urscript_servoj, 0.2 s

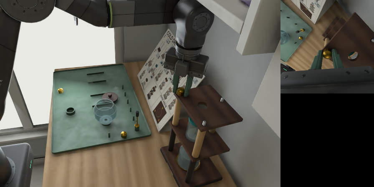R joints -8 42 51 0 87 137, 673 16 304, 0 0 -100, 77 -64 0, 25. Torso joints 511. Base. Camera 416 -498 734, 19 76 -62, 97 -22 3
servoj([-0.1335, 0.7324, 0.8835, -0.0018, 1.5253, 2.3953])
rq_move(197)
set_torso([0.511])
set_base([0.000, 0.000, 0.0000])

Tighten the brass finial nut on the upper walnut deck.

servoj([-0.1324, 0.7333, 0.8815, -0.0006, 1.5268, 2.6380])
rq_move(255)
set_base([0.000, 0.000, -0.0001])
